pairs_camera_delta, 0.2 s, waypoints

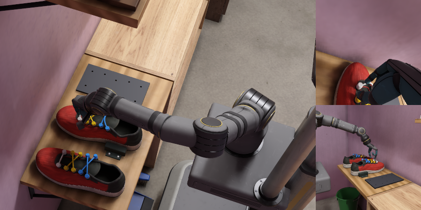R -236 36 1634, -7 58 81, -62 -66 42, 11, tips 13 25 104, 12 60 107, 5 37 63. Base. Camera 1515, 11 -54 -84

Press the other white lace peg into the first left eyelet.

position x=+7 y=-18 z=+2 rotation rx=+0.0 ry=+0.1 rz=+0.0 grip=-2 thumb thumb_x=+0 thumb_y=+0 thumb_z=+0 index index_x=+1 index_y=-6 index_z=-2 middle middle_x=+0 middle_y=+0 middle_z=-1 | base forward=+0 left=+0 turn_left=+0.0
